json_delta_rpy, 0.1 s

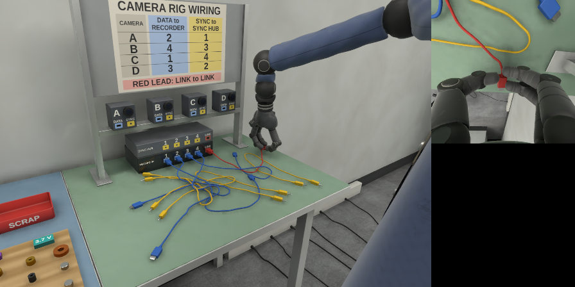R 878 -430 829, 5 -14 -99, 100 7 4, 7, tips 0 -19 159, 15 7 160, -15 15 159. Base. Camera 63 336 1296, 78 -50 -38, -53 -85 2

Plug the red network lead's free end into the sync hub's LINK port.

{"arm": {"position": {"x": -0.7, "y": 0.0, "z": 2.3}, "grip": 0.00}}
